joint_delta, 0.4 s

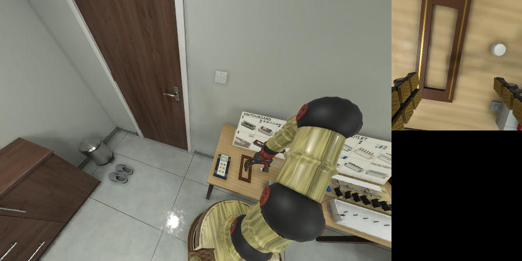R joints 38 14 35 110 -2 20 -22, 376 -272 866, -1 -1 -100, -23 -97 1, 108. Torso joints 255. Base. Camera 52 179 1742, 63 -7 -77, -12 -99 0

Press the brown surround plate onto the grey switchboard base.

R452521510485519483652500 B500500500
